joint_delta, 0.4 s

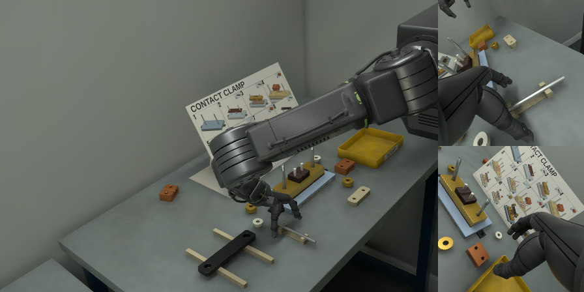R joints 85 67 -124 137 17 -52 80, 390 -188 162, 3 1 -100, 94 33 3, 55, tips 13 5 105, 20 73 105, 5 73 106, -9 34 55, -18 33 50. L joints 67 50 -114 91 124 -39 -75, 376 176 30, -21 0 -98, 1 100 0, 81, tips 12 10 103, 20 -87 105, 5 -89 105, -8 -34 56, -18 -33 50. Torso joints 872. Base. Camera -259 972 832, 64 -60 -48, -72 -68 -11

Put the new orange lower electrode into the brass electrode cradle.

R501500500500501500499501t500500500i500501500m500501500r500500499l500500500 L535487535407539479510500t500499500i500498499m500501500l501500499 B500500500
